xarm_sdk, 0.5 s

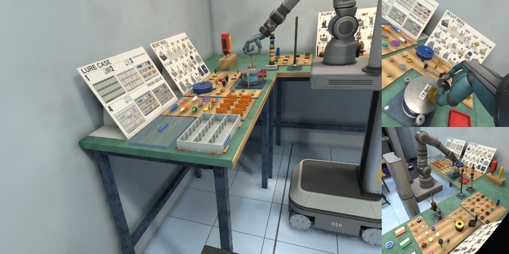R 457 34 946, 6 27 -96, 100 0 7, 14, tips 14 20 90, 15 56 93, 5 38 53. Base. Camera 167 1428 1223, 40 -82 -42, -91 -39 -11
arm.set_servo_cartesian([457.2, 34.1, 946.4, 176.0, -15.5, 91.2])
arm.set_gripper_position(152)
arm.move_thumb(14.1, 20.0, 90.4)
arm.move_index(14.6, 56.4, 92.6)
arm.move_middle(5.2, 37.7, 53.1)
base.move(0.0, 0.0, 0.0)

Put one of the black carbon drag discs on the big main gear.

arm.set_servo_cartesian([458.1, 32.7, 942.9, 175.2, -15.9, 91.3])
arm.set_gripper_position(0)
arm.move_thumb(12.1, 21.0, 90.4)
arm.move_index(15.6, 49.4, 88.6)
arm.move_middle(5.2, 37.8, 53.1)
base.move(0.1, -0.2, 0.0)
